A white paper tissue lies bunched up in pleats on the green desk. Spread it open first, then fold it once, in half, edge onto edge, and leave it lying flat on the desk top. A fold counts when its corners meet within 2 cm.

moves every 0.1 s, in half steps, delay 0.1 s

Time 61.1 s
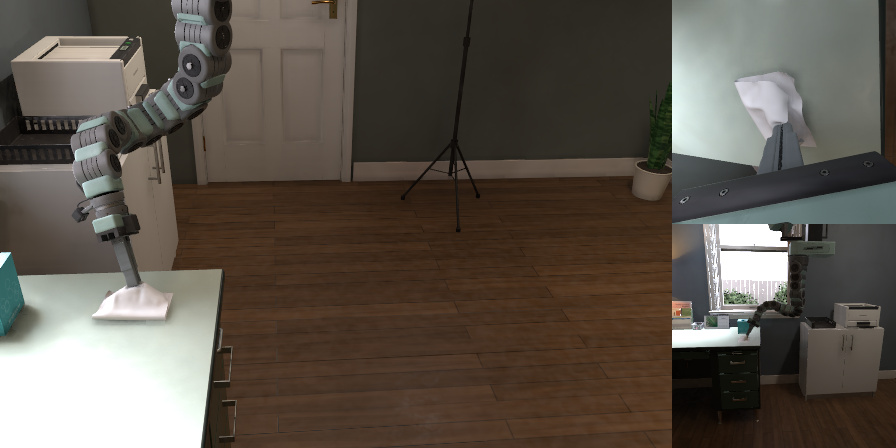C529 R396692525532584456506545589001e372638612

R498502514
R504508512498500496500
R508512508498500494500
R508516506498500500500
R506514504496500510500
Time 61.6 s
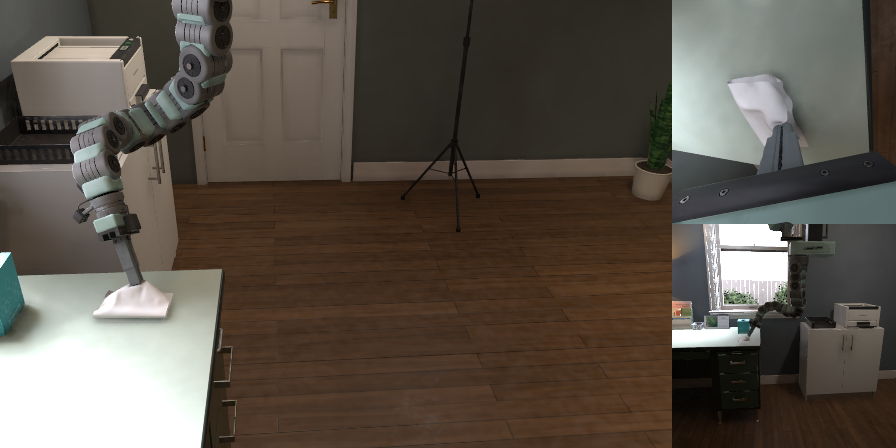C529 R397693528535583456506545589001e372639616

R502514506494500520500
R496514504492502528500
R496510500492502532500
R496508500492500532500
R496506502494500526500
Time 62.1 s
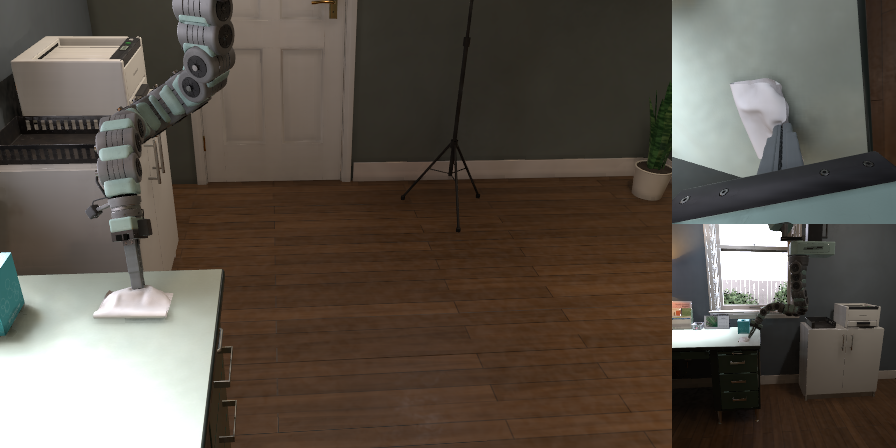C529 R397697529515586451496550587001e376637619

R496504502494500518500
hold
R498500500500500502500
hold
hold
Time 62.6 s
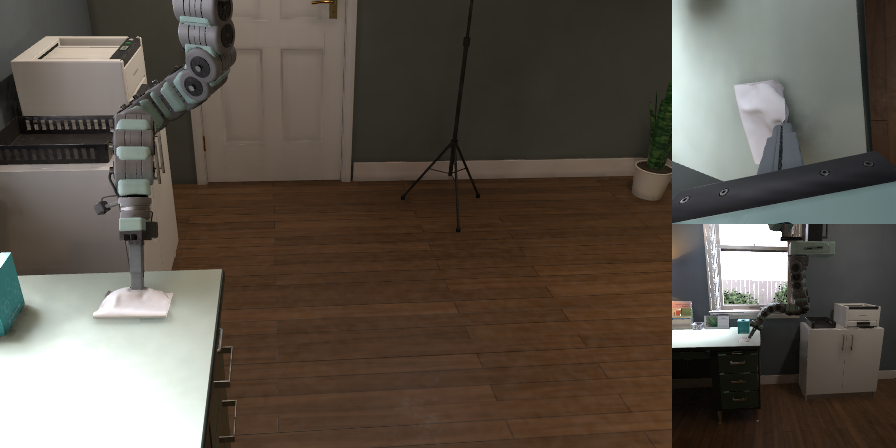C529 R396697529506586449490551585001e378635621

hold
hold
hold
hold
R502486492502502500500
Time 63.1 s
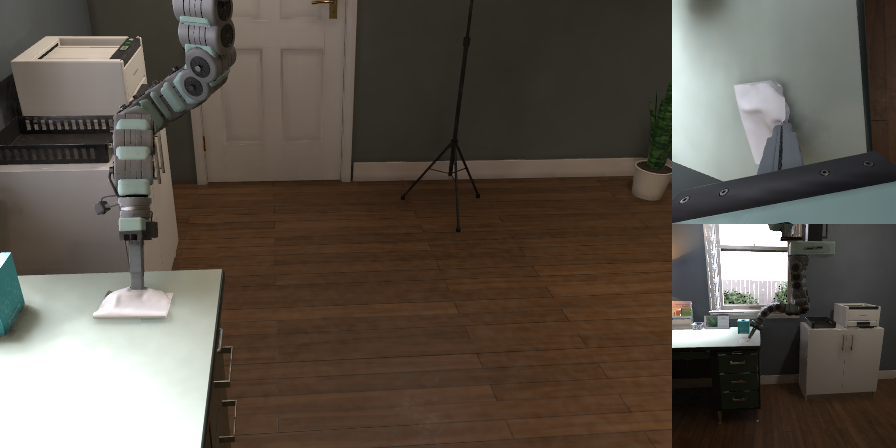C529 R396697529506586449490551585001e378635620

R504472484506506502500
R504460474510510502500
R504454468512510500500
R505454462514508500500
R505456456514506502500e493464406
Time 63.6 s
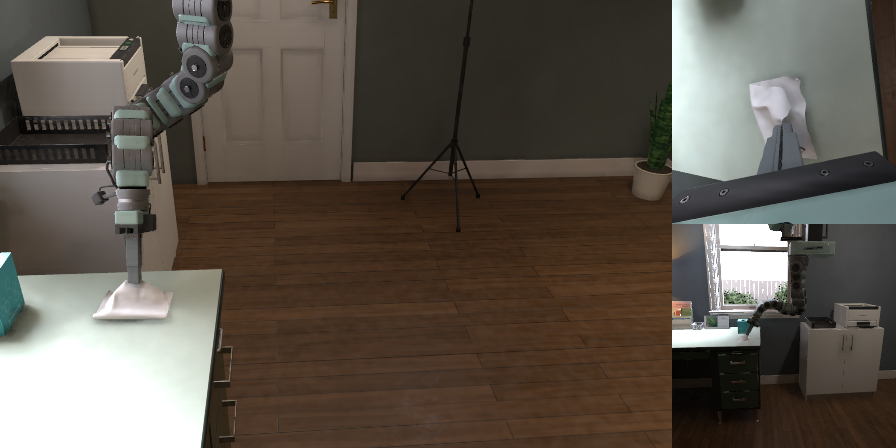C529 R397690525503589454495546589001e378633611

R505462450518504502500e484442396
R501466444520502502500e488436390
R503472436520500502500e508450388
R505482434520500502500
R505494436522500502500
